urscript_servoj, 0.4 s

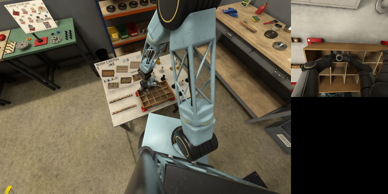R joints -35 36 5 128 -22 18 115, 453 302 74, 3 -5 -100, 57 -82 6, 17, tips 0 -22 175, 30 124 157, 0 19 177, -30 125 156. Torso joints 558. Base. Head 13 65. Camera 0 217 887, 42 9 -90, 22 -98 0
servoj([-0.6081, 0.6200, 0.0944, 2.2328, -0.3784, 0.3215, 2.0147])
rq_move(226)
set_thumb([0.000, -0.022, 0.175])
set_index([0.030, 0.124, 0.157])
set_middle([0.000, 0.019, 0.177])
set_ring([-0.030, 0.125, 0.156])
set_torso([0.558])
set_base([0.000, 0.000, 0.0000])
set_head([0.2214, 1.1306])

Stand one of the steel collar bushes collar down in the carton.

servoj([-0.6121, 0.6214, 0.0902, 2.2338, -0.3798, 0.3163, 2.0175])
rq_move(227)
set_thumb([0.000, -0.023, 0.175])
set_middle([0.000, 0.020, 0.177])
set_base([0.000, 0.000, 0.0001])
